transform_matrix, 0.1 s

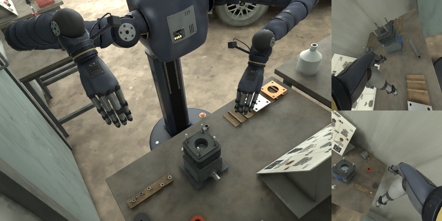R 411 -396 445, 0 0 -100, 100 0 0, 96, tips 15 -12 123, 21 106 124, 4 106 125, -13 107 122, -28 104 102. L 432 42 184, -3 4 -100, -45 89 5, 96, tips 15 10 124, 21 -103 125, 4 -103 125, -12 -104 121, -27 -101 104. Base. Camera 894 -457 894, -63 25 -74, 52 84 -16
right matrix: 0.001 1.000 0.000 0.411 1.000 -0.001 0.002 -0.396 0.002 0.000 -1.000 0.445; gripper: 0.096; thumb: 0.015 -0.012 0.123; index: 0.021 0.106 0.124; middle: 0.004 0.106 0.125; ring: -0.013 0.107 0.122; little: -0.028 0.104 0.102
left matrix: -0.892 -0.452 -0.034 0.432 -0.453 0.891 0.042 0.042 0.011 0.053 -0.999 0.184; gripper: 0.096; thumb: 0.015 0.010 0.124; index: 0.021 -0.103 0.125; middle: 0.004 -0.103 0.125; ring: -0.012 -0.104 0.121; little: -0.027 -0.101 0.104
base: 0.000 0.000 0.000

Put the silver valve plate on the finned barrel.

right matrix: 0.001 1.000 0.000 0.411 1.000 -0.001 0.001 -0.396 0.001 0.000 -1.000 0.445
left matrix: -0.937 -0.348 -0.023 0.418 -0.349 0.937 0.029 0.074 0.011 0.035 -0.999 0.167; little: -0.028 -0.103 0.103
